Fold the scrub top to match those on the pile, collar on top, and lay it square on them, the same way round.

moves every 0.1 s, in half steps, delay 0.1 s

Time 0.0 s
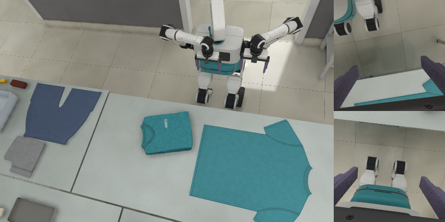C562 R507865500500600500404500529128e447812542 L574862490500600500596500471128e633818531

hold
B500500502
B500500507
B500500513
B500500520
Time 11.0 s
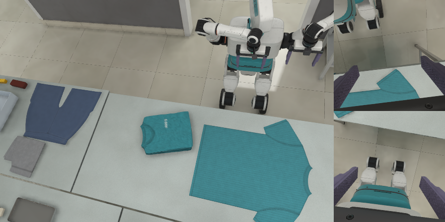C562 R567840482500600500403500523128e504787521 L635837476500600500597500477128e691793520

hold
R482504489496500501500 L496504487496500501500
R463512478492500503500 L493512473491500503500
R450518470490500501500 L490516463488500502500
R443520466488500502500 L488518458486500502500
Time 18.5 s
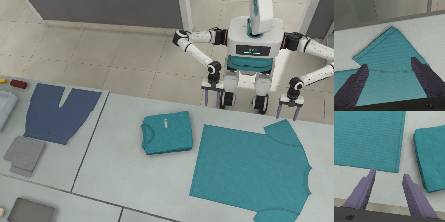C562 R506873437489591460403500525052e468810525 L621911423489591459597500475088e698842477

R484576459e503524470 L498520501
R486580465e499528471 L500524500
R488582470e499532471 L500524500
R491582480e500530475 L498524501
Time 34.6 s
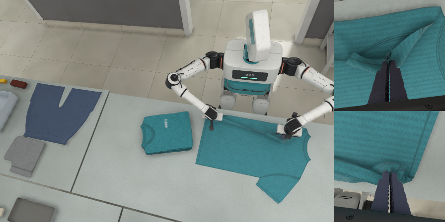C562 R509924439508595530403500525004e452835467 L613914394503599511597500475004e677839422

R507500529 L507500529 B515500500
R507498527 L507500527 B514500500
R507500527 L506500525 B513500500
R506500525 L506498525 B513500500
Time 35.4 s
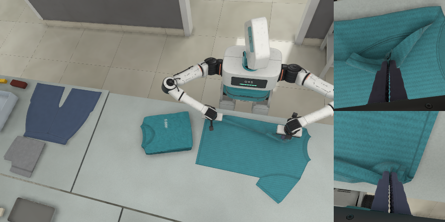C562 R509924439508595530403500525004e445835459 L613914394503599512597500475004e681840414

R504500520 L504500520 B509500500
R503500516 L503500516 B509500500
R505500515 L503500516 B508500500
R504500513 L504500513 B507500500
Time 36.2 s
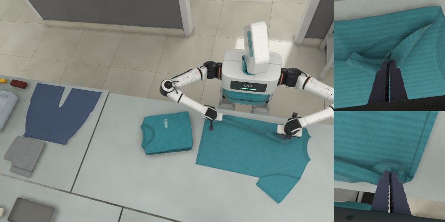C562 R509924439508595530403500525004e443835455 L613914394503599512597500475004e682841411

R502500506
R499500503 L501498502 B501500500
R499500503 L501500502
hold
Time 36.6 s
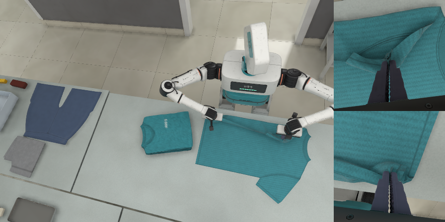C562 R509924439508595530403500525004e443834454 L613914394503599512597500475004e682841410

hold
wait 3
R500502500506500498500 L499504496506500498500
R499504498509500497500 L498508494511500496500
R499504496514500498500 L497510491515500495500
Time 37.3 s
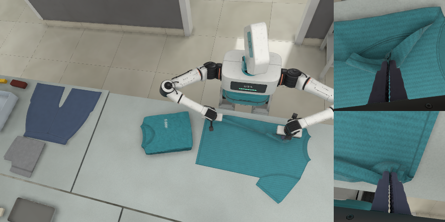C562 R509924439509594533403500525004e443835454 L613915393504599515597500475004e681841410

R499504496516500497500 L497512491516500497500
R499504496518500496500 L496512489518500496500
R497506497520500496500 L496514489520500496500
R499506496521500493500 L496514487521500493500
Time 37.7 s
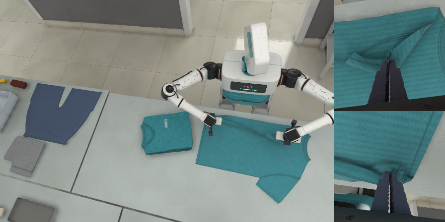C562 R509925438511589544403500525004e444837450 L612917391507596528597501475004e676842404

R498506494523502492500 L498516486523500492500
R498504494523500494500 L495516485525500494500
R498504494523500494500 L494516483525500494500
R498506494523500494500 L496516482525502492500
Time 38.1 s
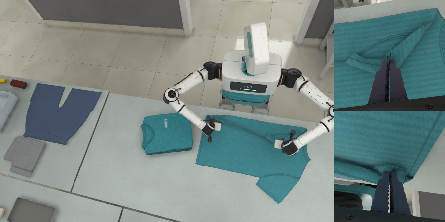C562 R508926437516579559403500525004e447842445 L611921388511588546597500475004e667845397

R496506495523500494500e524520469 L497516484525502492500
R496504495523500494500 L495514485523500494500
R498504494522500495500 L495514485523500494500
R498504494522500495500 L495512485521500493500
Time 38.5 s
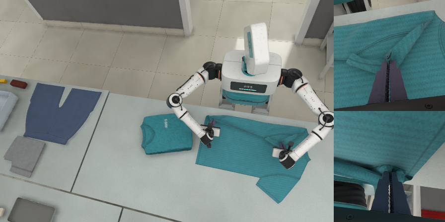C562 R508927436519566573403500525004e451847438 L611924384516577562597500475004e655850391

R497504492520500496500 L495512485521500493500
R498504494518500496500 L498512486519500494500
R497502497516500497500 L497510491517500494500e443522487
R497502497514500498500 L497508492515502495500e437502489
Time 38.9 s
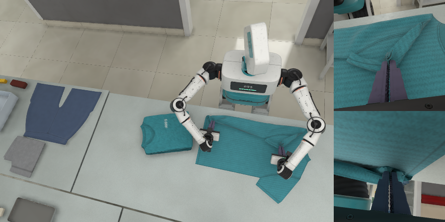C562 R507928434521553582403500525004e456853434 L610926381519565574597500475004e642857387

R499502496512500498500 L497506491511502496500e439490493
L499502492e465492495
R500500500502500499500 L501500496e491496499
R500500500 Le497496499
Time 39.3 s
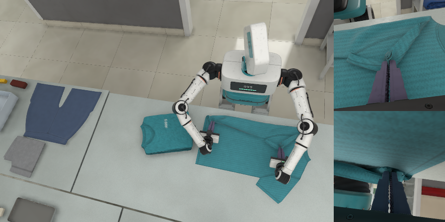C562 R507928434522547585403500525004e459857431 L609927380521559578597500474004e631857385

hold
hold
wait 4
R501500502
hold
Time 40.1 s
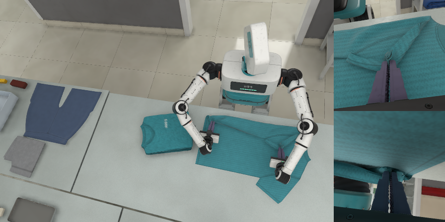C562 R507928434522547585403500525004e459857431 L609927380521559578597500474004e631856385

hold
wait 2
R498504501 L500504500
R496506501500500500510 L500508500500500500510
R494506502 L500510500
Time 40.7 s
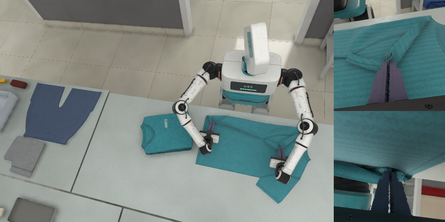C562 R507928434522547585403500525004e459857431 L609928380521559578597500474004e631857385

R492506501500500500522 L500508500500500500522
R490504501
R490502501500500500524 L499502498500500500512
R489500499 L499500496
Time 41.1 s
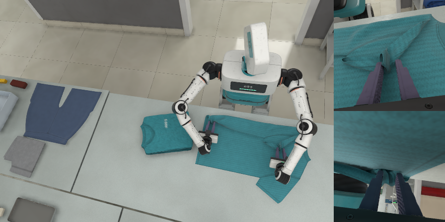C562 R505929434523547585403500525038e458858432 L609929379521559578597500474038e630858385

R488500496500500500510 L498500494500500500510
R486500490 L497500491502500499500e473498501
R487500485500500500504 L497500484502500499504e456496500
R489500480498498501500 L495500478498500501500e456496500
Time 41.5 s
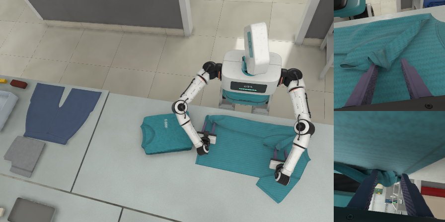C562 R502929433523547585403500526052e458858432 L609929378521558579597500475052e627858385

R491498478496498501500 L494500475494500502500e460496500
R491496473491500503500 L492496469491500503500
R493494471486500502500 L492492469488500502500
R493484471482500504500e496468501 L493486473484500503500e511476496
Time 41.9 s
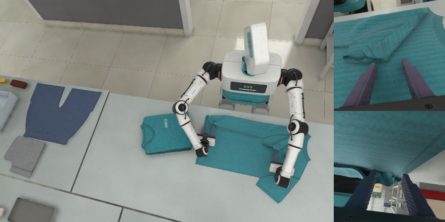C562 R500929427522551583403500525052e459857431 L607928372519562576597500475052e619858386

R493476473479500507500 L493476473482500504500e531462498
R494464477475500506500 L496464474478500505500e546448500
R496460480475500506500 L495460478477500506500e551440500
R496474489482500504500 L496472489485500505500
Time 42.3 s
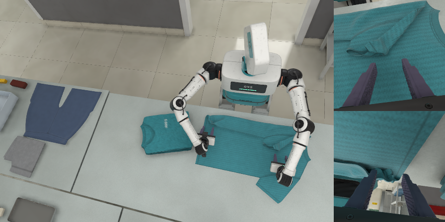C562 R499922422519566573403500525052e457849433 L606922366517574565597500475052e624850385

hold
R499500498
hold
hold
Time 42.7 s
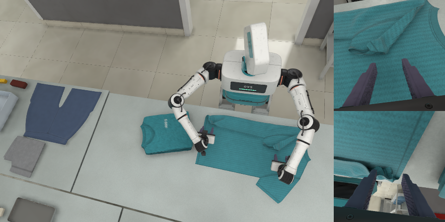C562 R498920420518570569403500525052e454845436 L605920365516577562597500475052e629845386

hold
R504496505496500501460 L497496511494500502460
R506492513491500503460 L495492525488500502460e556468509
R510488518485502505460 L496490533484500503460e571474512
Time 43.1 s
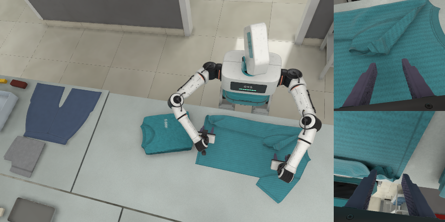C562 R499920421518571568403500525052e454844436 L605920367516578560597500475052e631843386

R510488518482502504460 L494492533483500506500e571472519
R511490520482500504475 L492492539481500506460e566468522
R512494523480500504500 L491492543479500507473
R515494527478500505500 L492496547477500508500
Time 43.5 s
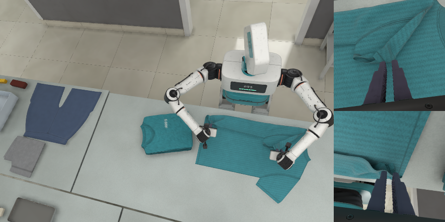C562 R501917426515580557403500525012e449839443 L604918375513587547597499474012e646836390

R515498527478500505500 L493498549475500506500
R517502526477500506500 L492502553475500506500
R518506528477500506500 L493506555475500508500
R518512530477500506500 L493512557477500508500
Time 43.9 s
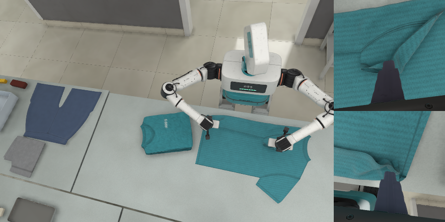C562 R505917432511590542403500525000e445835451 L602918386508595529597499474000e659829396

R516516529477500508500e490486522 L493518555477500508500
R513520525479500507500e495488516 L494522546477500508500e531510517
R511522522482500504500 L495522535479500507500e525514511
R508528516486500502500 L497528522483500506500
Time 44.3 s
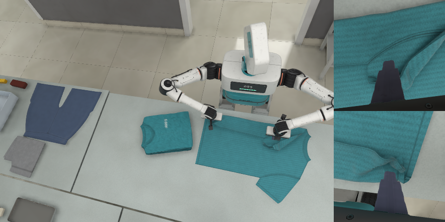C562 R508921438506596526403500525000e443832455 L600922397503599511597500474000e667829402

R504534513490500501500 L497532511487500504500
R501538510492500501500 L497536505491500503500e504526494
R500534506492500503500 L499534503494500502500e504536492
R499520504496500501500 L500522500e503524495
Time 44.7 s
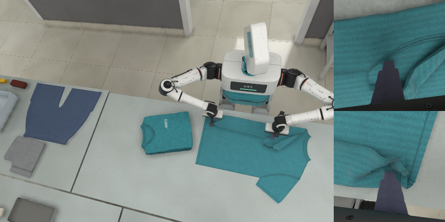C562 R509929440505598518403500525000e442834456 L600929399500600501597500474000e669832401

Le502508499
R500500500
hold
hold
hold
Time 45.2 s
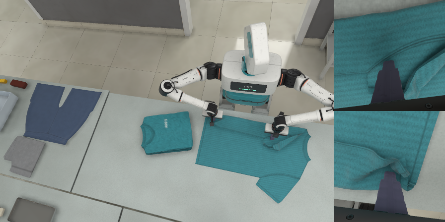C562 R509930441504598517403500525000e442836455 L600931399500600500597500475000e669835401

R496500499 L504500492
R491500499 L506500485
R487500498 L508500480
R485500499 L510500478
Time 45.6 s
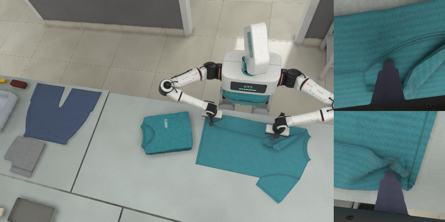C562 R508930441505598517403500525000e441836456 L601931397500600500597500475000e670836401

R485500499 L509500476
R482502497 L510500473
R480502496e486518521 L511500471
R480500496e485522524 L513500468
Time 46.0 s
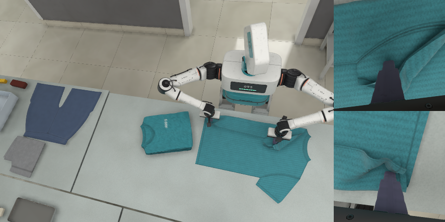C562 R504931440505598517403500525000e439837460 L603931391500600501597501475000e672836402

R477500495 L515500468
R475502494 L516500465
R472500492 L518500465
R470500493502500499500 L518500467502500499500
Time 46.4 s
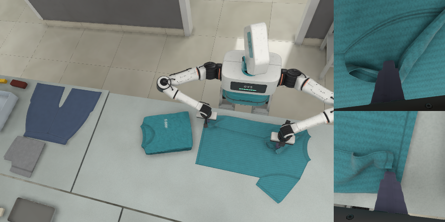C562 R499931439505598517403500525000e436840466 L606931384500600501597501475000e674837403

R468500494 L521500468504500499500
R466502492503500501500 L523500467505500496500
R467502490503500501500 L523500467503500497500
R470500487502500499500e493516517 L518498467504500499500
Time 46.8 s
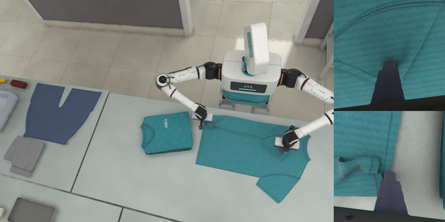C562 R492931437505598518403500525000e434842471 L611931377501600504597500475000e674838404

R476500485502500499500 L515498468504500499500
R484498482504500501500 L509498470506500498500
R491488478510500499500 L506490473513500496500
R496474476514500498500 L503478476519500494500
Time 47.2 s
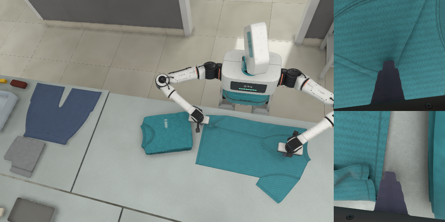C562 R487930434506597522403500525000e434844472 L614931370502600509597500475000e673838402

R501460477516500497500 L499468477521500493500
R504452473515500495500 L499462479522500495500
R506452475513500496500 L498460482518500496500e460488480
R508456479510500499500 L497466484513500496500
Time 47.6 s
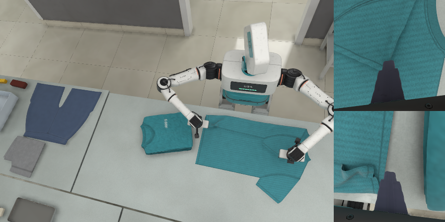C562 R487921428509594533403500525000e436841465 L614923365506597525597500475000e664837397

R504474488506500500500 L497478491508500497500
R501492496502500499500
hold
hold
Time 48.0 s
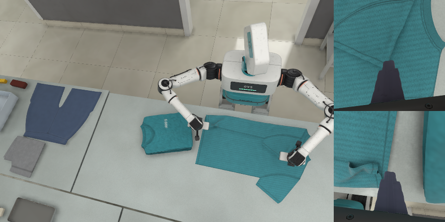C562 R488916425510593536403500525000e438839461 L614919363507595530597500475000e659836395

R508500499498506501524 L498496494497496499540
R515498499497512503500 L496490487494492500540
R519496500495516504500e503488501 L492484484492490501540
R521498499495518504500 L492484482491488499540
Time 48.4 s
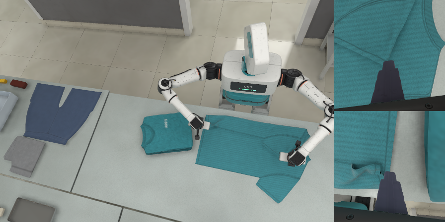C562 R490916425510593534405499531000e438838461 L613918362507596527598499478000e659835395

R523498499495520504500 L491484478491486499540
R525496498495522504500 L490484476489486499526
R527496498492522503500 L489484474489486499500
R527498499493524504500 L489486472488484502500
